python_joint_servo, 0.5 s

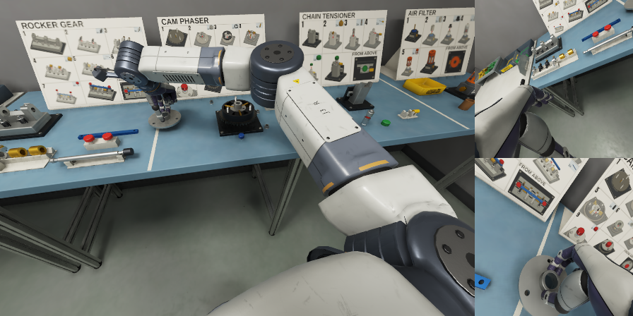R joints 103 14 -101 64 69 -81 80, 721 -98 41, -1 0 -100, 88 -47 -1, 31, tips 15 22 124, 24 68 125, 6 68 125, -10 40 61, -21 40 55. L joints 89 92 -51 123 92 -91 32, 400 400 164, 0 0 -100, -100 0 0, 96, tips 15 12 123, 21 -106 124, 4 -106 125, -13 -107 122, -28 -104 102. Torso joints 492. Base. Head -31 46. Camera 120 -41 385, 60 -35 -72, -51 -86 0
right.servo_j([1.792, 0.249, -1.766, 1.123, 1.196, -1.411, 1.397])
right.gripper.move(0.031)
right.move_thumb(0.015, 0.022, 0.124)
right.move_index(0.024, 0.068, 0.125)
right.move_middle(0.006, 0.068, 0.125)
right.move_ring(-0.010, 0.040, 0.061)
right.move_little(-0.021, 0.040, 0.055)
left.servo_j([1.560, 1.610, -0.882, 2.151, 1.609, -1.586, 0.551])
left.gripper.move(0.096)
left.move_thumb(0.015, 0.012, 0.123)
left.move_index(0.021, -0.106, 0.124)
left.move_middle(0.004, -0.106, 0.125)
left.move_ring(-0.013, -0.107, 0.122)
left.move_little(-0.028, -0.104, 0.102)
torso.move(0.492)
base.move(0.000, 0.000, 0.000)
head.move(-0.532, 0.801)

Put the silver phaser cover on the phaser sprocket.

right.servo_j([1.927, 0.350, -1.720, 1.201, 1.258, -1.550, 1.369])
right.gripper.move(0.016)
right.move_thumb(0.018, 0.061, 0.109)
right.move_index(0.021, 0.048, 0.118)
right.move_middle(0.006, 0.048, 0.117)
right.move_ring(-0.010, 0.041, 0.057)
right.move_little(-0.021, 0.041, 0.052)
left.servo_j([1.562, 1.606, -0.880, 2.152, 1.608, -1.590, 0.554])
